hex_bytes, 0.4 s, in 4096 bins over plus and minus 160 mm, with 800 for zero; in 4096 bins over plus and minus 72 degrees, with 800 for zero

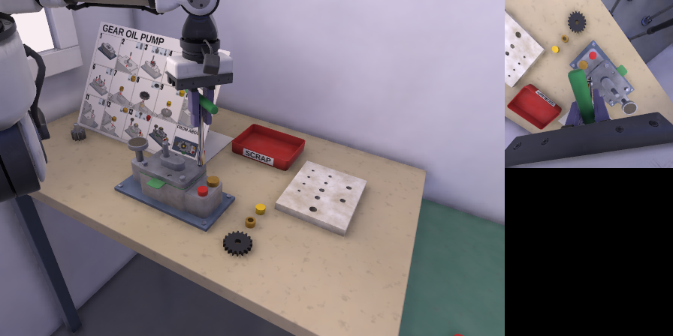R -78 320 606, 0 100 -4, -85 -2 -53, 16. Base. Camera 517, 4 58 81, 100 -7 0

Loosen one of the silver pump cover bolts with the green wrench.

7FA7EF8007FE80573EFF4800800800
